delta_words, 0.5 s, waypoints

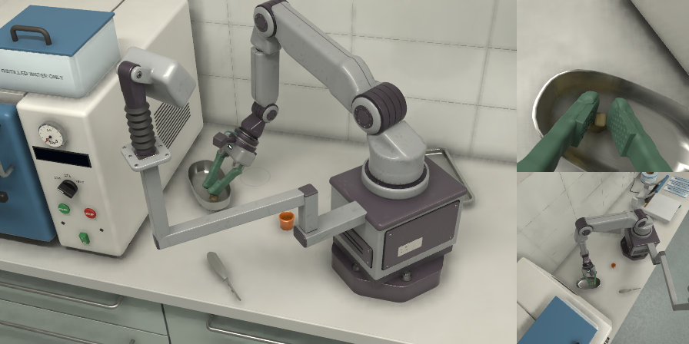R -160 999 1216, -60 72 -35, -51 0 86, 10. Camera 1038, -3 62 78, 100 5 0

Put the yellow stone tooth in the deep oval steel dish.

R down 2 tipaway 0 open 17
